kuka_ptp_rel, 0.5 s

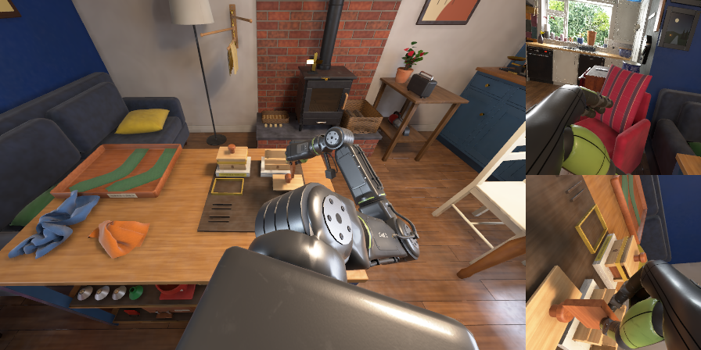R joints -47 25 85 107 82 -72 -79, 117 -662 169, 17 -51 -84, 96 28 2, 0, tips 15 35 124, 16 55 126, 6 45 63, -10 43 56, -22 42 51. L joints 17 28 -6 142 6 -80 76, 488 221 338, 71 -42 -56, -67 -64 -38, 96, tips 15 12 123, 21 -106 124, 4 -106 125, -13 -107 122, -28 -104 102. Torso joints 468. Base. Head -71 43. Camera 46 -80 642, 23 -69 -68, -95 -32 0

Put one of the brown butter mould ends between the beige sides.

R: PTP_REL {A1 4.22, A2 17.09, A3 -2.23, A4 -23.75, A5 1.14, A6 2.22, A7 -8.02}
L: PTP_REL {A1 -0.09, A2 0.06, A3 0.14, A4 0.00, A5 0.12, A6 0.09, A7 0.00}
